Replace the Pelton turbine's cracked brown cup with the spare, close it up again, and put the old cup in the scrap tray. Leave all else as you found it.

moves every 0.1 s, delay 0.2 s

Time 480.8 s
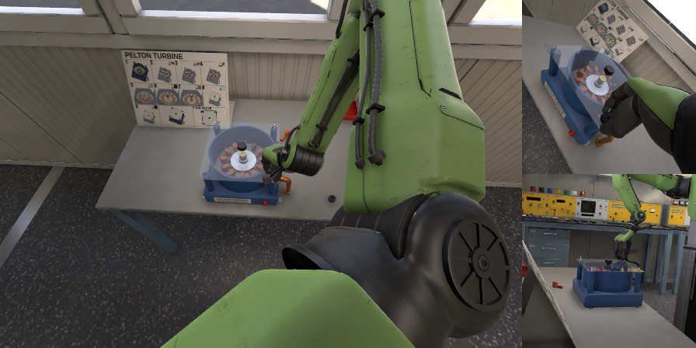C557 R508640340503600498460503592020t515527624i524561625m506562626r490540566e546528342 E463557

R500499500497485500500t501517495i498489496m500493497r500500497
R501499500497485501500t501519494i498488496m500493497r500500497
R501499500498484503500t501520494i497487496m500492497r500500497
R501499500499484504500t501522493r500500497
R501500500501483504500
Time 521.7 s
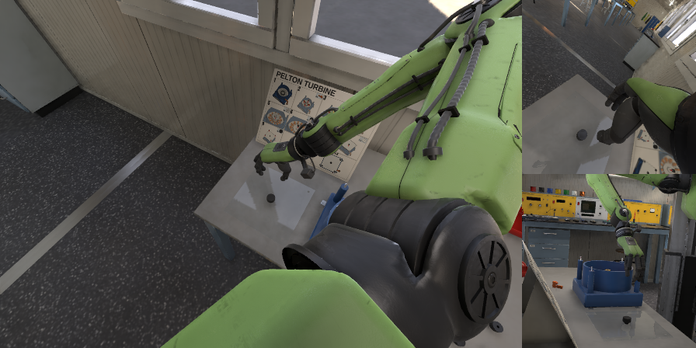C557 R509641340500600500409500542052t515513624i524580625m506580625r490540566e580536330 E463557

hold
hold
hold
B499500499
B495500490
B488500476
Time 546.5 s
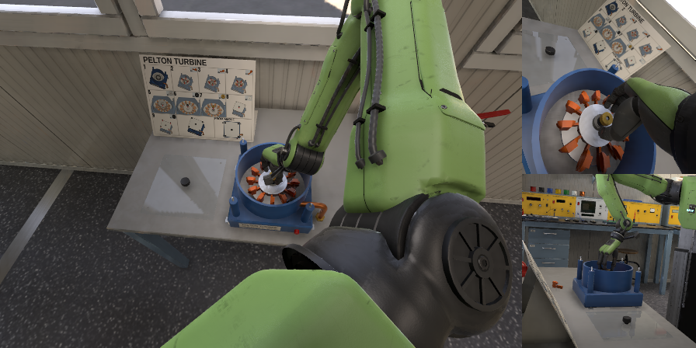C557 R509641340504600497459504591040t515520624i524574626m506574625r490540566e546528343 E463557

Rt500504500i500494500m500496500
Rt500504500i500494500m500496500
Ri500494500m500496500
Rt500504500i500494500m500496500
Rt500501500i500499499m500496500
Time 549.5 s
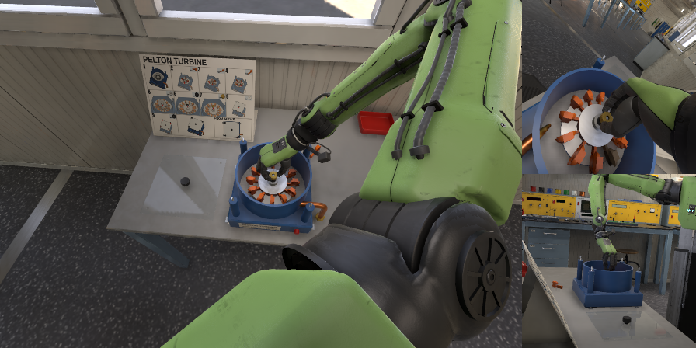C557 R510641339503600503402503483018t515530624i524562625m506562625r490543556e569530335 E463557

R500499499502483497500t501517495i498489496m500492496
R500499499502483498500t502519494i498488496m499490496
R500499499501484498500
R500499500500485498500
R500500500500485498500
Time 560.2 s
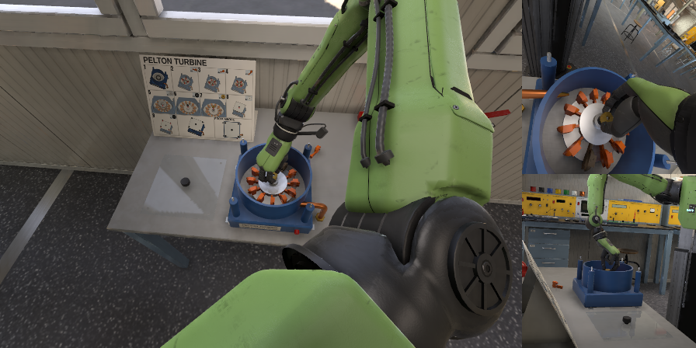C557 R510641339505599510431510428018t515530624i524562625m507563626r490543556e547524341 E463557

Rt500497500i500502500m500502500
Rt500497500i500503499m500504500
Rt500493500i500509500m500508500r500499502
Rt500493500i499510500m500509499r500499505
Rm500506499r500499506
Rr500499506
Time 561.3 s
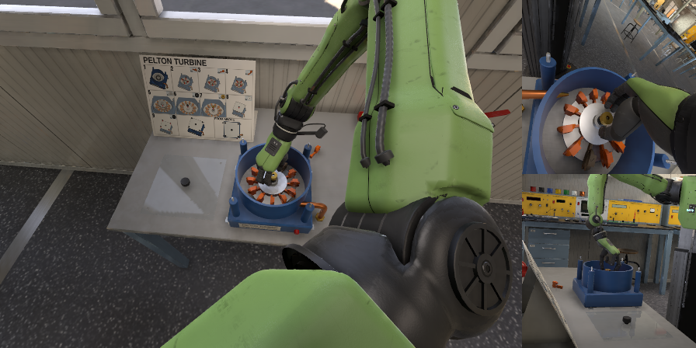C557 R510641339506599510429511430040t515520624i524575626m507575625r490540565e549524341 E463557

R500499499500514501500
R500499500500515502500
R500499500499516502500
R500499500499516502500
R500499500499517502500
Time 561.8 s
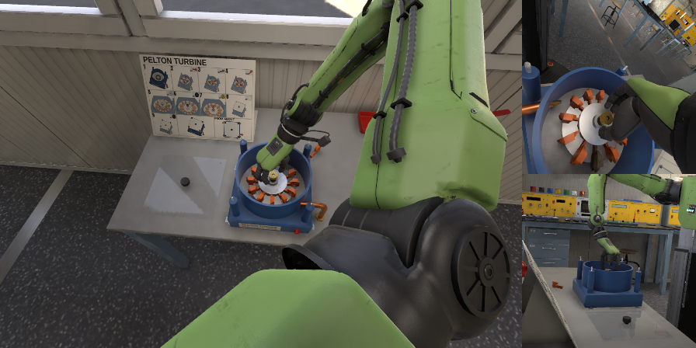C557 R510641339505599509413509452040t515520624i524575626m507575625r490540566e559526339 E463557

R500500500498517503500
R500500500498517503500
R500501501498518503500
R500501501497518502500
R500501500496518502500
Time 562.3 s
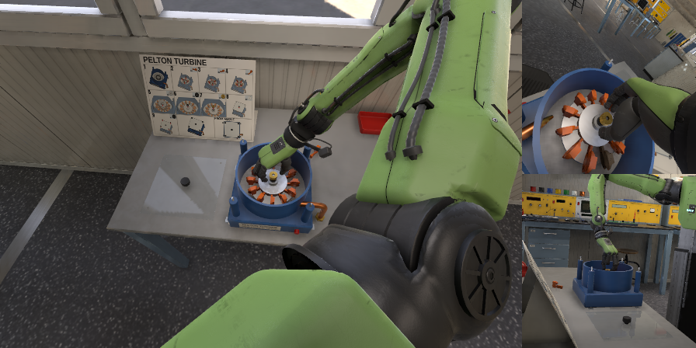C557 R509641339503600504402504481040t515520624i524575626m507575625r490540566e570530335 E463557

R499501501497518502500
R499502500498518502500
R500502500500518501500
R500501500502519499500
R500499500502519499500
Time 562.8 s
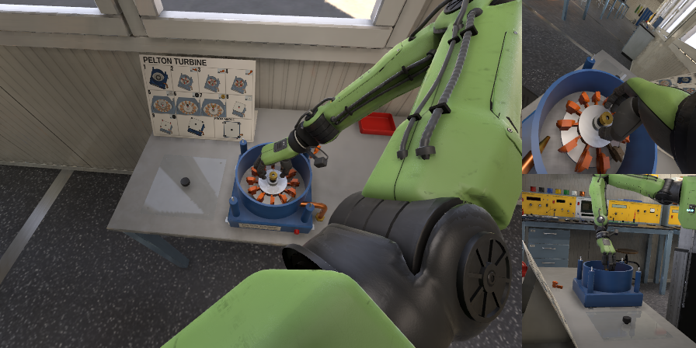C557 R509641340500600499401500514040t515520624i524575626m507575625r490540566e578535331 E463557

R500499499500518500500
R500498500498518500500
R500498501497518500500
R500499501496518500500
R500499500496517499500
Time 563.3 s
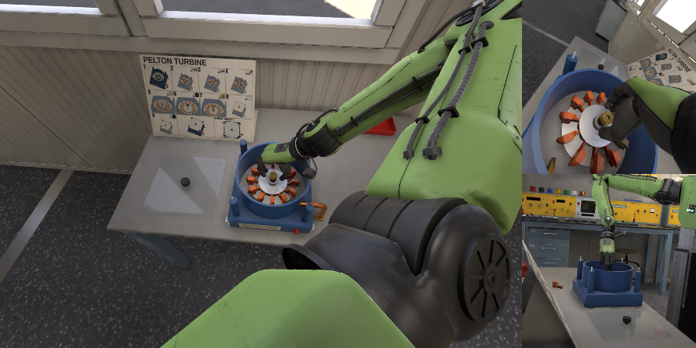C557 R509641340500600498411501546040t515520624i524575626m507575625r490540566e580537330 E463557

R499499500496517497500
R499500500497517495500
R498501500499516495500
R498501500501516495500
R499501500502515497500
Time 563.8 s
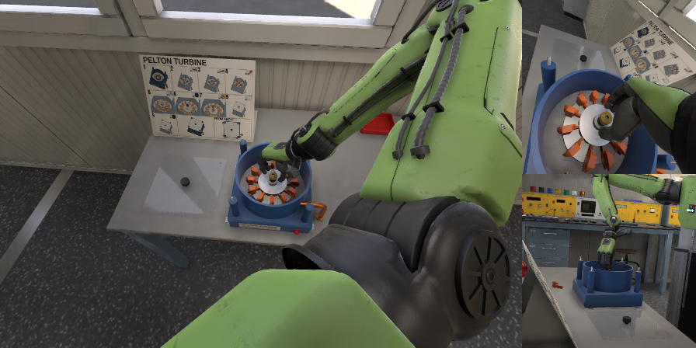C557 R509641340503600491431508572040t515520624i524575626m507575625r490540566e567530336 E463557

R499500499503514498500
R500500499504514500500
R500500499504514501500
R500500499503510501500
R500500499502505500500
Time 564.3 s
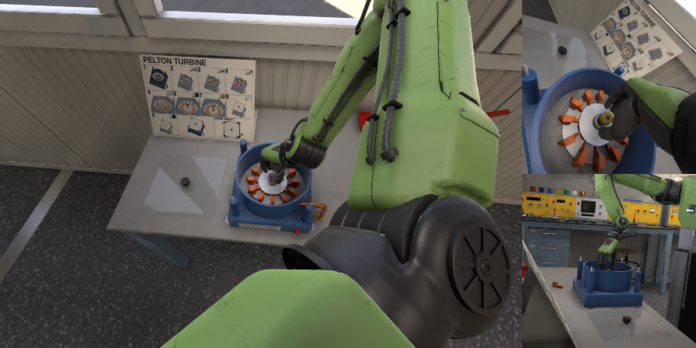C557 R509641340505600494451507587040t515520624i524575626m507575625r490540566e552528341 E463557

hold
R500500500500500500500
Rt500505500i500494500m500495500
hold
Ri500494500m500495500
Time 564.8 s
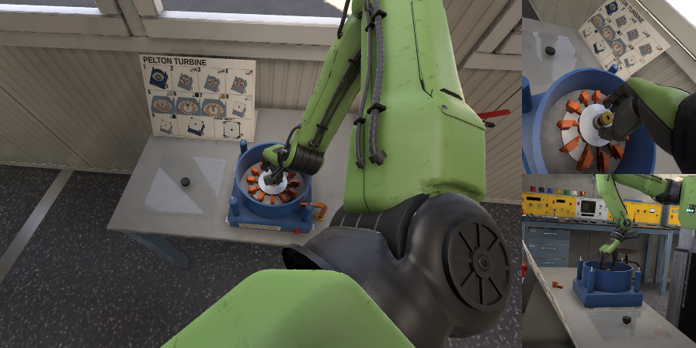C557 R509641340503600497459504591040t515520624i524575626m507575625r490540566e546528343 E463557

R500500500t500504500i500494500m500495500
Ri500494500m500495500
Rt500504500i500494500m500495500
Rt500504500i500494500m500495500
Rt500504500i500499499m500495500
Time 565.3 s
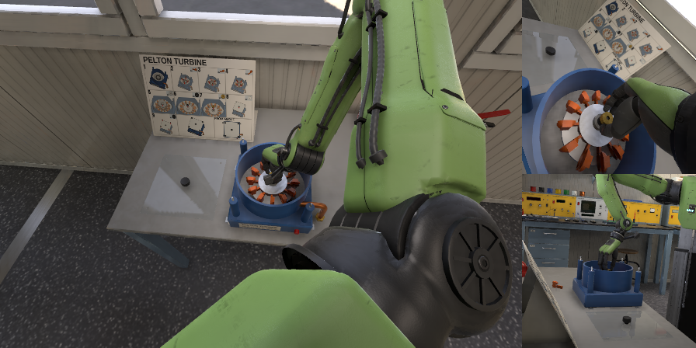C557 R509641340503600497459504591024t515526624i524564626m507566625r490540566e546528343 E463557

R500500500499497499500i500496499m500499500
R500500500498492499500t501511497i499493498m499496498r500500498
R500500500496488499500t502515495i498491497m499494496r500500497
R500499500496486500500m499494497
R501499500497485501500t501515496i498490498m500493498r500500497
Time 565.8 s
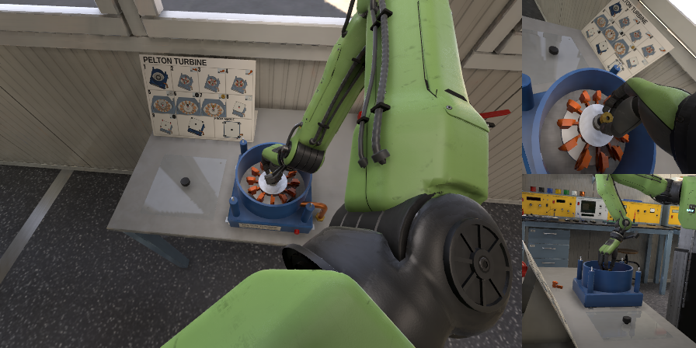C557 R509641340505600495452507588019t515529624i524562626m506563625r490540565e552528341 E463557

R501499500497485502500t500516495i499489497m500493498r500500497
R501499500498484504500t499518494i499487496m500492497
R501499500500484505500t499520493i498487495m500491496r500500497
R501499499502484505500t499521493
R500499499504483504500r500501497
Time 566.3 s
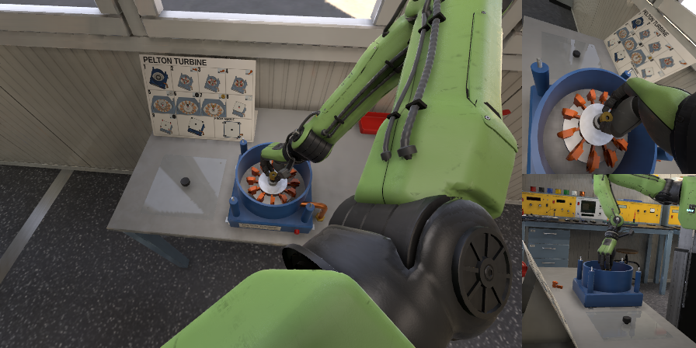C557 R509641340503600492430508571017t517530624i525561626m506562625r490540560e572532334 E463557

R499500499505482503500i497486495m500490496
R499500500505482501500
R499501500504482500500r500501499
R500501500503482499500t499514496i498490497m500493497
R500501501501482500500t499515496r500501499
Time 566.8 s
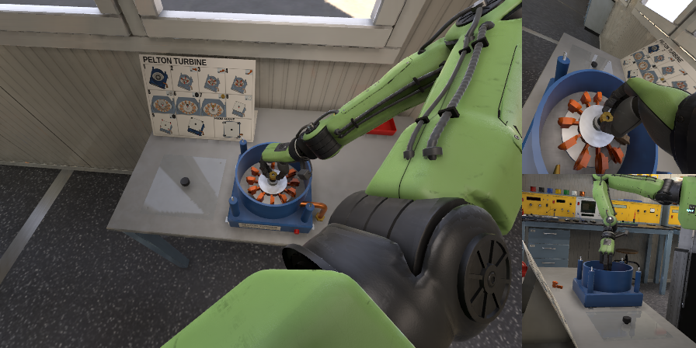C557 R509641340500600499411500545017t516530624i524561626m506562625r490541557e580537329 E463557

R500502501498481500500t499517495i498489497m500492497r500501499
R500501501498481500500t499516495i498490497m500493497
R501500501499481500500t500518494m499492497
R501499500501482499500t501521493i497489496
R501499500503482498500m499491496
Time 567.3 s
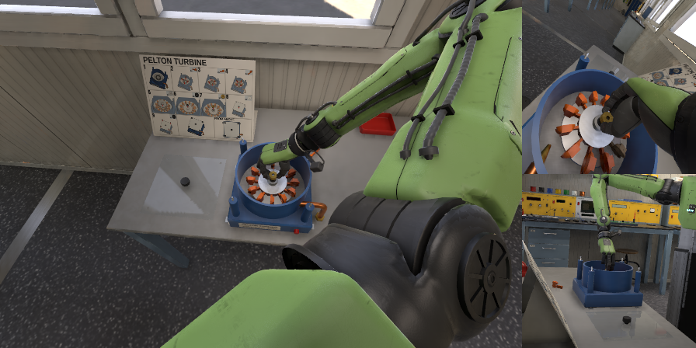C557 R509641340500600499401500513017t515529624i525560626m507562625r490543556e576534332 E463557

R500499500503482498500i497488496
R500499500503482497500i498487495
R500499500503482497500
R499499500503482497500
R499499500502483497500
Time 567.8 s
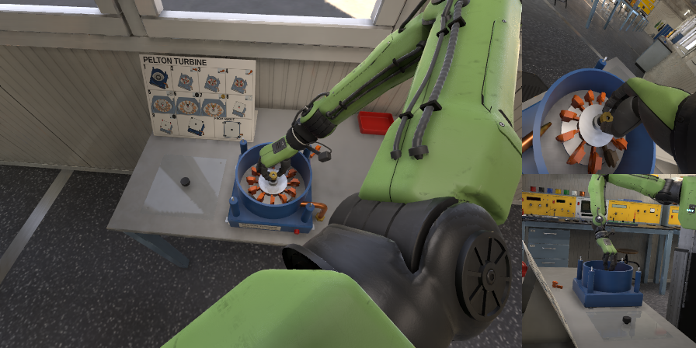C557 R510641339503600504402504480017t515530624i524562626m506563625r490543556e568529336 E463557

R499499500501483497500
R499499500501484498500
R499499500501484498500
R500499500501484498500
R499500500501485498500
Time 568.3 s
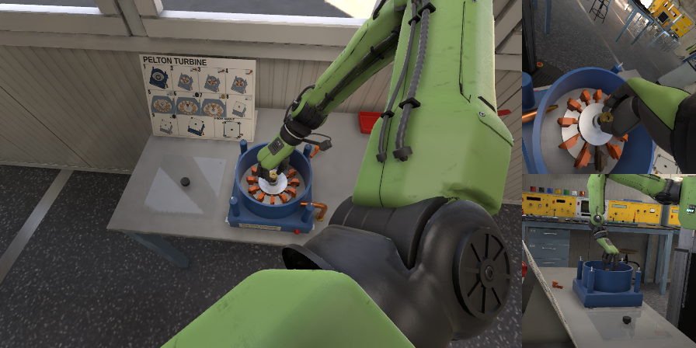C557 R510641339505600508413508451017t515530624i525561626m506563625r490543556e557526339 E463557

R499500500500486498500
R500500500500487498500
R499500500500490499500
R499499500500495499500
hold
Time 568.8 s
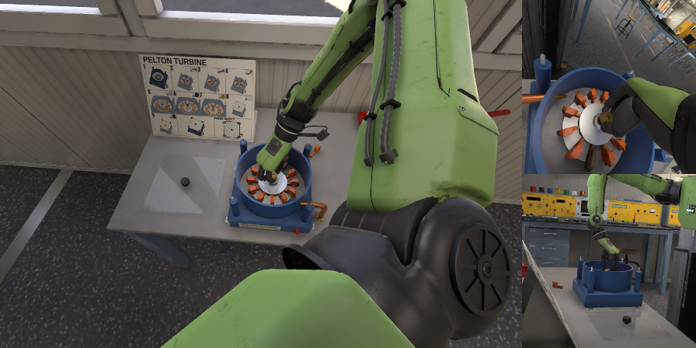C557 R510641339505599510429510430017t515530624i525561625m506562625r490543556e548524341 E463557

hold
Rt500516495i498490497m500493497
Rt500505499i499497499m500498499
Rt500499500i500501500m500501500
Rt500498500i500502500m500502500
R500500500t500497500i500503500m500503500
Rt500496500i500504500m500504500
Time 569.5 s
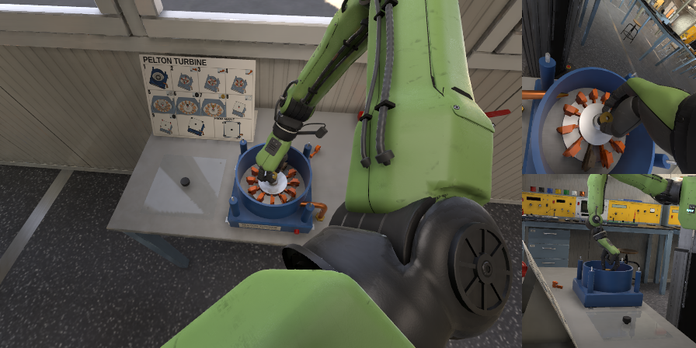C557 R510641339505599510431511429021t515528624i525563626m506564625r490543556e547524341 E463557

Rt500492500i500512499m500509500r500498504
Ri499510500r500497506
Rt500496500i499506500r500497507
Rr500499506
hold
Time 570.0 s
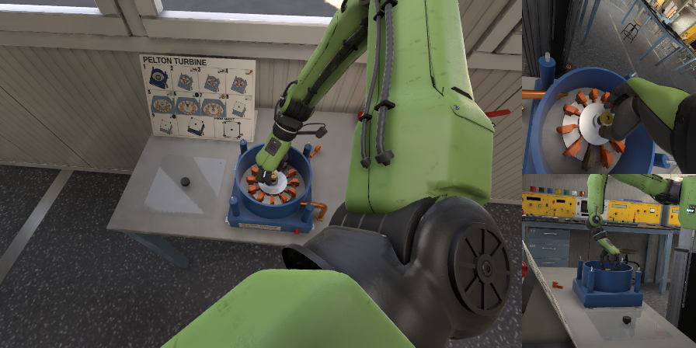C557 R510641339505599510431511429039t515520624i524574626m506573625r490540561e547524341 E463557

R500500500500505500500r500501503
R500499500501511501500m501501500
R500499500501514501500
R500499499500514501500
R500499500500515502500
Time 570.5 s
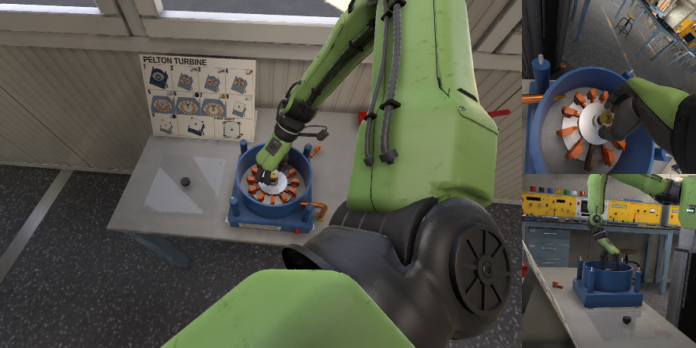C557 R510641339506599510424511436040t515520624i524574626m506574625r490540566e550524341 E463557

R500500500500515502500
R501500500499516502500
R501500500499517502500
R500500500499517502500
R500500500498517503500
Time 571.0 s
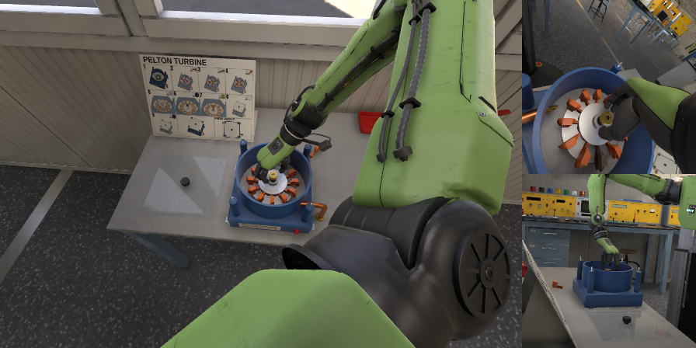C557 R510641339505600507408507463040t515520624i524574626m507574625r490540566e562527338 E463557

R500500501497517503500
R500501501497518503500
R500501500497518502500
R499501500497518502500
R499501501498518502500
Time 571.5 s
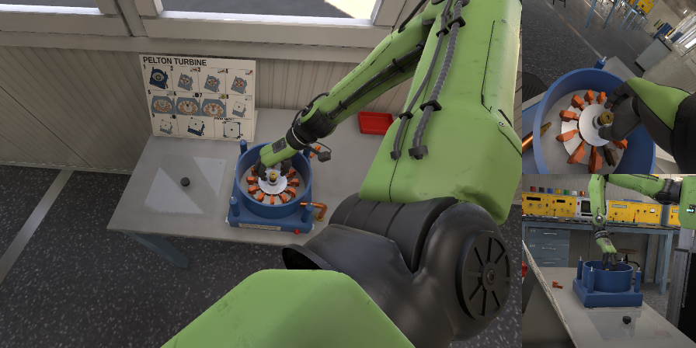C557 R509641339502600501400502494040t515520624i524574626m507574625r490540566e572532334 E463557

R499502500499518501500
R500501500501519500500
R500500499502519499500
R500499499501518500500
R500498500499518500500
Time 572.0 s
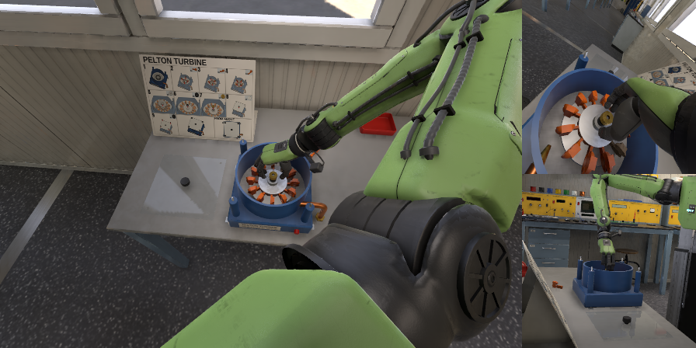C557 R509642340501600500404500528040t515520624i524574626m507574625r490540566e579536330 E463557

R500498501498518500500
R500498501497518500500
R500499500496517499500
R500500500495517498500
R499500500496517496500
